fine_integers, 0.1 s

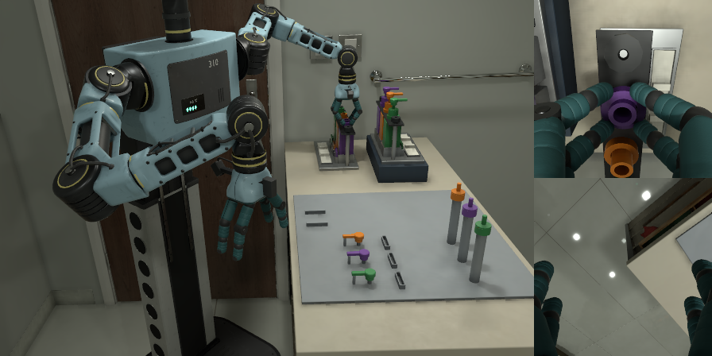R 470 -231 247, 0 0 -100, 0 100 0, 112, tips 19 -66 131, 19 66 131, -19 66 131, -19 -66 131. L 154 628 165, 1 0 -100, -78 -62 0, 13, tips 19 13 130, 19 -16 131, -19 -16 130, -19 18 130. Base. Camera 991 -797 720, -59 69 -43, 77 63 -4
47049,-23063,24721,-1,-31397,14,11170,1857,-6586,13115,1857,6571,13121,-1857,6571,13121,-1857,-6571,13121,15426,62845,16479,-28277,13624,-68,1275,1901,1304,13034,1857,-1591,13065,-1857,-1568,13045,-1857,1752,13045,0,0,0

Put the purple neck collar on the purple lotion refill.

47047,-23077,24719,0,-31397,-3,11170,1857,-6583,13117,1857,6567,13123,-1857,6567,13123,-1857,-6567,13123,15479,62856,15894,-28269,13625,-67,57,1876,1079,12893,1857,-752,12800,-1857,-999,12884,-1857,665,12650,-4,0,4
